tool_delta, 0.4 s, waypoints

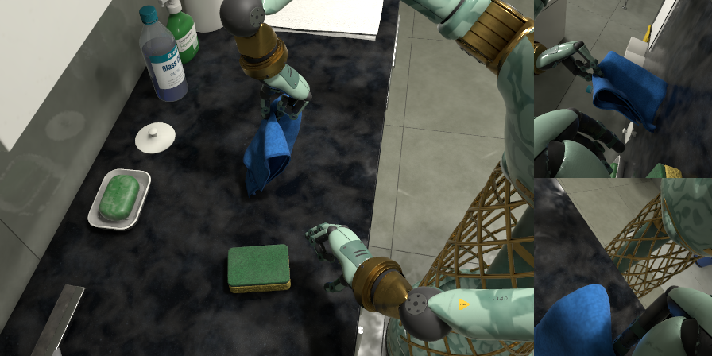R -27 570 536, -34 94 1, 94 34 -5, 2, tips 14 23 105, 15 39 104, 5 38 53. L 28 636 318, -48 85 20, 30 37 -88, 43, tips 13 -1 104, 13 -77 105, 6 -37 62. Camera 724, -6 81 59, 100 7 0

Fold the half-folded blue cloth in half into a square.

R501530493500500500498t499511498i501491497m500500500 L484496510501499501499t500500500i501499500m500500500
